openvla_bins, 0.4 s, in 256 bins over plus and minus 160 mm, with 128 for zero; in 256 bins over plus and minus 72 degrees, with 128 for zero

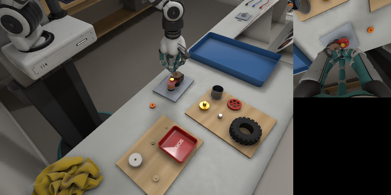R 111 -135 812, 9 65 76, -87 -32 38, 11, tips 0 -13 146, 13 -4 146, 8 11 147, -8 11 146, -13 -4 147. Camera 680, -9 -65 -76

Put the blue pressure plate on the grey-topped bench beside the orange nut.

77 171 95 129 131 131 0 128 128 128 127 128 128 126 126 127 129 126 128 128 128 128
